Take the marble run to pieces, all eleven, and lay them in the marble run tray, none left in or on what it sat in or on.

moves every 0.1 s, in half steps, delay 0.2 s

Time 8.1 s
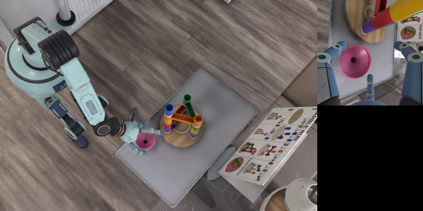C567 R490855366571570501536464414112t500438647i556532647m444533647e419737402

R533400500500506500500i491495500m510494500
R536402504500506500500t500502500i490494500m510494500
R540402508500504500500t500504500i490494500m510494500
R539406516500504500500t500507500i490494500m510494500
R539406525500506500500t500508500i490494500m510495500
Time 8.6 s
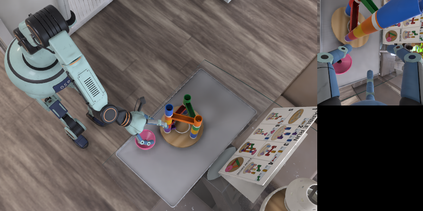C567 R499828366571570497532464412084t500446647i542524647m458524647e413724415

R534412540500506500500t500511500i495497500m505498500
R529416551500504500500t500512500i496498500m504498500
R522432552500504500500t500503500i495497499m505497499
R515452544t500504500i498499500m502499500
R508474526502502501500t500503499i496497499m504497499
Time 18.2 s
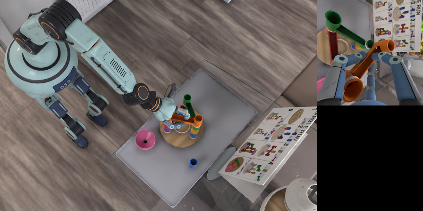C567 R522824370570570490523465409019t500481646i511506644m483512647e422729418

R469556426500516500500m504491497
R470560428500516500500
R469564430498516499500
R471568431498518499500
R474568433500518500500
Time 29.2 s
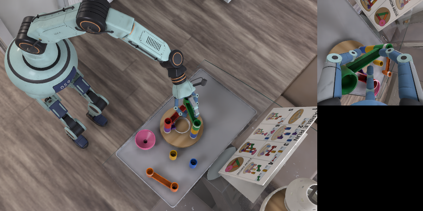C567 R535842388537571439444465425040t500472647i524514647m476514647e445742436

Rt500504499i495497498m505497498
Rt500504498i495497497m506496497
Rm505495496
Rt500508498i495497499m508494497
R500494500
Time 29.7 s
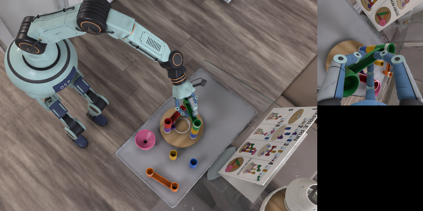C567 R535842388537571439444465425023t500479646i515509644m483511646e445743436

R500484500
R500472500
R500464500m507493497
R500474500
hold
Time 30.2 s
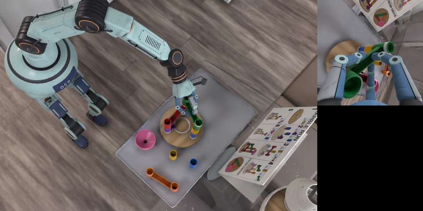C567 R535837388537570439444465425019t500480647i511506644m484513647e443740436

hold
Rm505491497
R504498500
R524496505500494500500
R548496511500486500500
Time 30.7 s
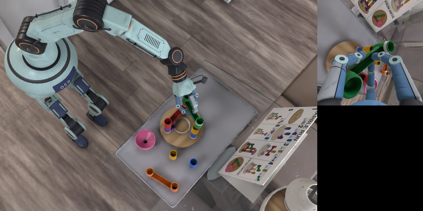C567 R535836388537571439444465425019t500480647i511506644m483513647e443740436

R570510515500480500500
R583526517500476500500
R582546518500474500500
R574560517500472500500
R566572515501472498500
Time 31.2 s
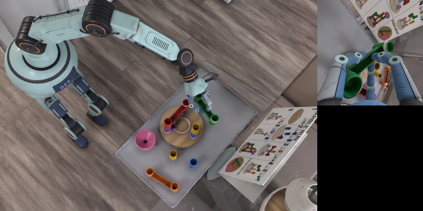C567 R553841392547571447459464416019t500480647i511506644m483512647e451750436

R558580512501472498500
R551584509501472498500
R543586507501476498500
R529576505499486497500
R516560503
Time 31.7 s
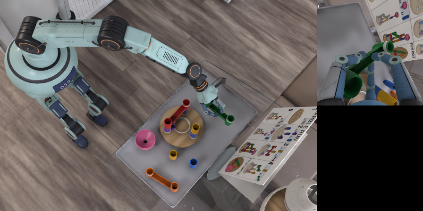C567 R569862396558571460480465408019t500480647i511506644m483512647e460771434

R508540502500498500500
R503526499t500505498m505494497
R501512498t500502499m501498499
R500506500t500499500i501501500m499501500
Rt500497500i503502500m497501500
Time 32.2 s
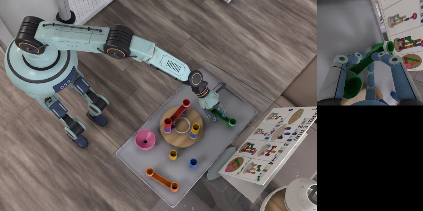C567 R571872397559571461482465408020t500480647i511506644m483513647e463780434

Rt500495500i505503500m496502500
Rt500483499i517510501m485506499
Ri518510502m485506499
Rt500489499i515509502m489504499
Rt500497500i508505501m496501500
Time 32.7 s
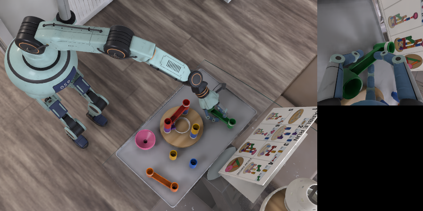C567 R571872397559571461482465408047t500466647i523513645m472518647e463780434

R500496500i504502501
R498478499500498500500
R495454496501494498500
R485430489499488497500
R475418484499482497500
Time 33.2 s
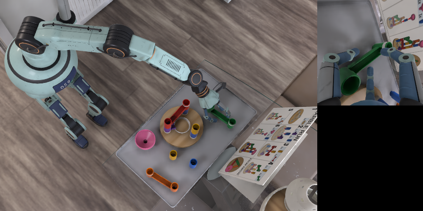C567 R571867396560571463484465408058t500463647i532518647m468519647e461776433

R465412479498478495500
R459418474498478495500
R452424471499480497500
R445428467499482497500
R435440461499484497500
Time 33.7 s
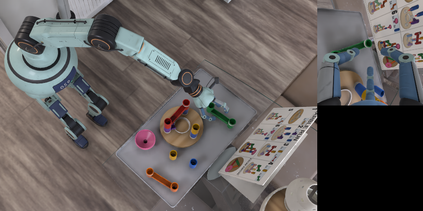C567 R562845390569567473500463407058t500463647i532518647m468519647e450753427

R426456454499484497500
R421484452500486500500
R419506451501486503500
R435522461502488501500
R454528472500490500500
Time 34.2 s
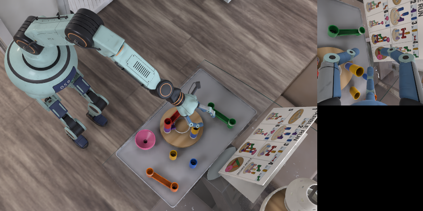C567 R543836378573566483513462408058t500463647i532518647m468519647e437740419

R475520484500492500500
hold
R500500500500500500500
hold
hold
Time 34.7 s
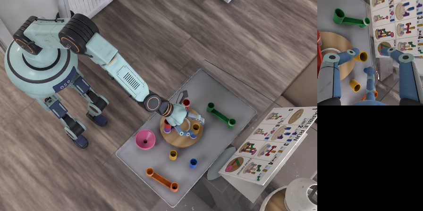C567 R537840374574566487517463409058t500463647i532518647m468519647e435741416

R511526494
R521548492t500506500i494497500m505496500
R518548495t500512500i489494500m511493500
R508528497t500512500i489494500
R502512501t500503500i498499499m502499499
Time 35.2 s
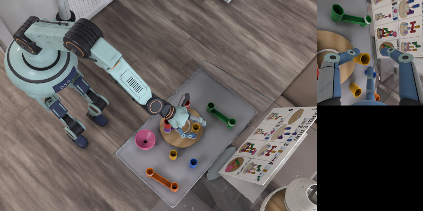C567 R540847373574566487517463409048t500468647i528516647m472516647e439746414

Rt500505499i494496498m506496498
Ri494497498m506496498
R500498500
R500492500t500504499i496498499
R500484500t500505498
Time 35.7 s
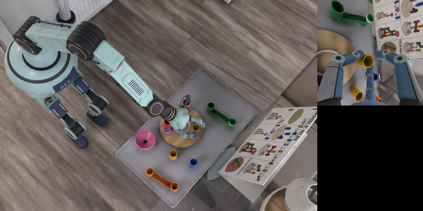C567 R540849373574566487517463409031t500475646i518510645m479513646e439747414

R500472500i498499499m504496498
R497464501m504495498
R497474501
R500490500
hold
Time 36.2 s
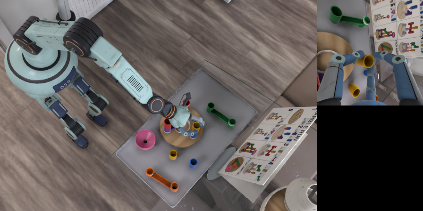C567 R540842373574566487517462409028t500476646i515509644m480514646e437743415

hold
R515494501
R534492498500498500500
R556510498500496500500t500504499m503493498
R571532496500496500500
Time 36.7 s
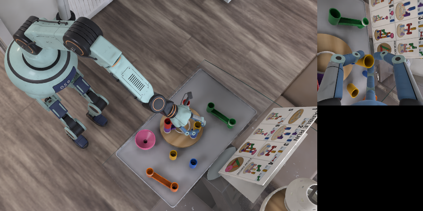C567 R543841373574566487518463409028t500476646i515509644m480514646e438745415

R572550496500494500500
R570560497
R561566498498496499500
R554570497499494497500
R539562496
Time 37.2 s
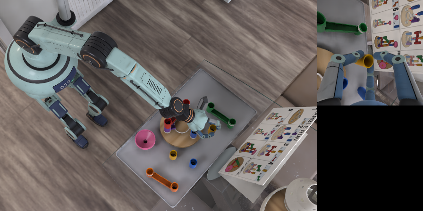C567 R561855373574566491522463410029t500475646i515509644m479512646e450766413

R525550498
R512532499
R504520500t500503499m503496498
R500512500t500501500m501499500
R500506500t500499500i501501500m499500500
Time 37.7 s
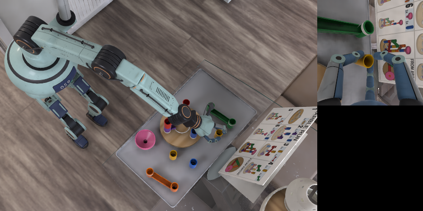C567 R567866373575566492523462410029t500475646i515509644m479512646e454780412

Rt500496500i503502500m497501500
Rt500494500i505503500m495502500
Rt500487500i513507502m488506500
Rt500491500i513507502m490505500
Ri511506502m493503500
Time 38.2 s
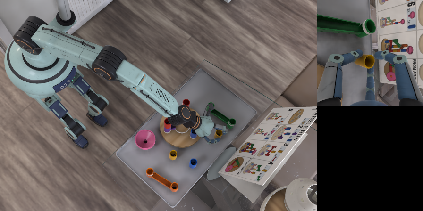C567 R567867373575565492523462410040t500468647i520512644m474515646e454781412

Rm498501500
R500496500i503502501
R497478501i502501500
R489458504499498502500
R469444510499488502500
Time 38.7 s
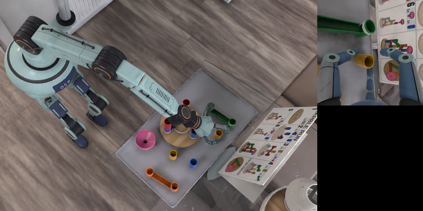C567 R567865373575565492523462410057t500463647i531518647m468519646e454779412

R448438517501476503500
R433440521500468504500
R424448526500466504500
R419456526500466504500
R417462527500466504500
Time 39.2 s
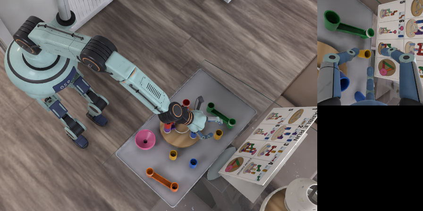C567 R553850378574567507542462418058t500463647i532518646m468519646e445759410

R414470528500466504500
R416476529500464504500
R413480530500464504500
R413486530502466505500
R426492525500470504500
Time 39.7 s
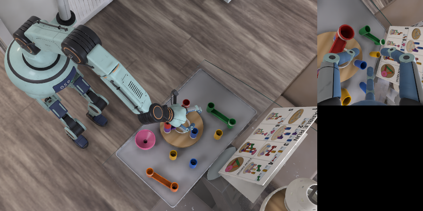C567 R530842386566569528566463435058t500463647i532518646m468519646e434745409

R442498519500476504500
R468500512
hold
hold
hold
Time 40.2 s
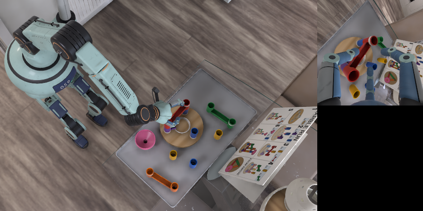C567 R517841390559571538577464446058t500463647i532518646m468519646e429740409

R507518503500498500500
R514538507
R516556508
R514562507t500506500i496497500m505497500
R509548504t500512500i490494500m510494500
